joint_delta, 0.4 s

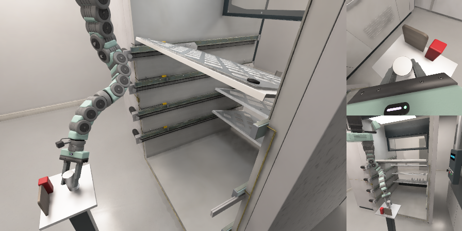R joints 110 -3 -19 23 -21 -16 -27, 136 -503 884, -1 -61 -79, -100 3 0, 45. Torso joints 527. Base. Camera 683 -909 1555, -16 83 -53, 98 20 0

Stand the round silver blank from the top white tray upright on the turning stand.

R508502506493507506505490
